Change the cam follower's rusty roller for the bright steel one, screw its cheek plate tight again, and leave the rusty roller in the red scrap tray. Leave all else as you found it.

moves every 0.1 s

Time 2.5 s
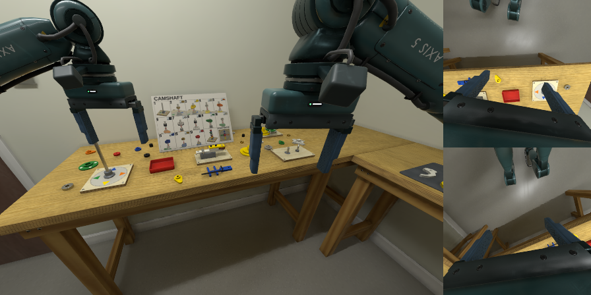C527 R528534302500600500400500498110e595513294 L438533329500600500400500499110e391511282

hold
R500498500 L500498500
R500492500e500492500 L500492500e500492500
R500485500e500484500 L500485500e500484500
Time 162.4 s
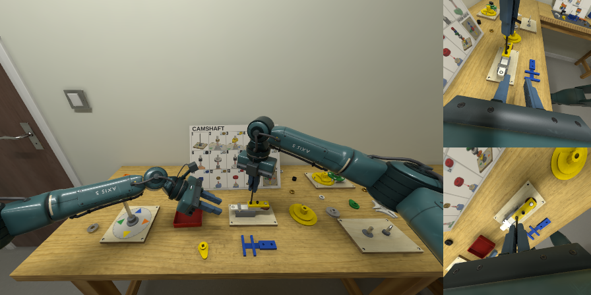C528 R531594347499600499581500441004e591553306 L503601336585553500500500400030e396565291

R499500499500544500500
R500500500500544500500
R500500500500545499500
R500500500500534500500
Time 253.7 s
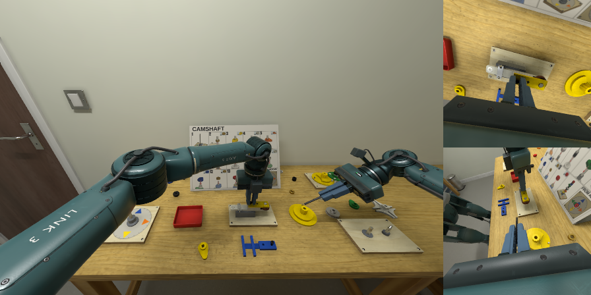C528 R582592338418557499499500600004e631562263 L529608347500600500599500513009e465547309

L500500500500445500500
L500500500500445500500
L500500500500445500500
L500500500499445500500
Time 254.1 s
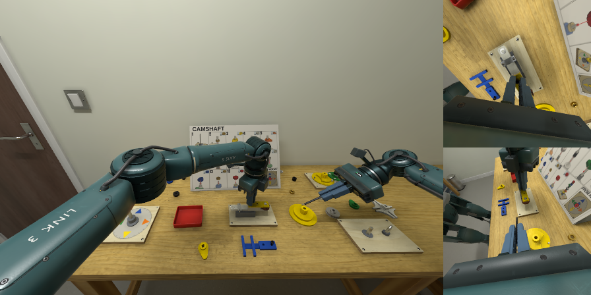C528 R582592338418558499499500600004e631562263 L530608347501600500557500582009e465547309

L500500500499445500500
L500500500500456500500
L500500500500477500500
hold
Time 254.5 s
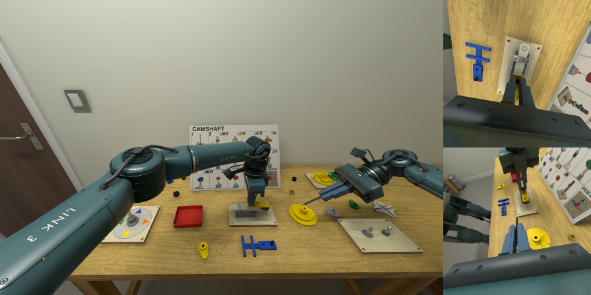C528 R582592338418558499499500600004e631562263 L530608347501600500498500600009e465546309

hold
L500499500500500500500
L500498500
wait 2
L500500500500500500508
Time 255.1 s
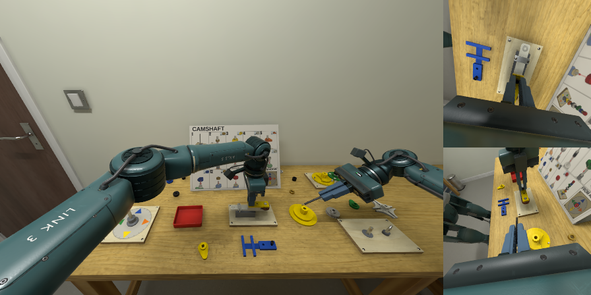C528 R582592338418558499499500600004e631562263 L530608346501600500497500600009e465546309

hold
hold
hold
hold
L500500499500509500500
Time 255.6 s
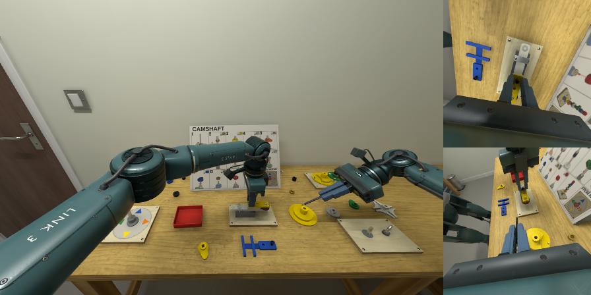C528 R582592338418558499499500600004e631562263 L530608347501600500497500600017e465546309

L500500499500532500500
L500500500500551500500
L500500500500558500500
L500500500500559500500
